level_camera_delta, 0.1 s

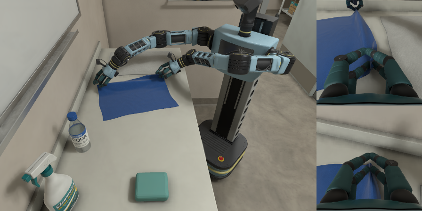R -337 698 978, -68 71 -21, -29 0 96, 0, tips 19 -3 132, 19 6 133, -19 10 132, -19 -5 132. L 9 696 1078, -87 50 -3, -4 0 100, 0, tips 19 -3 129, 19 -12 130, -19 -2 130, -19 13 130. Camera 1657, 0 66 75, 100 -1 0

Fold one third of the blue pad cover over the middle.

R500500501t500525484i500461472m500463475r500535474 L500500501500500500500t500481487i500530481m500529477r500470481
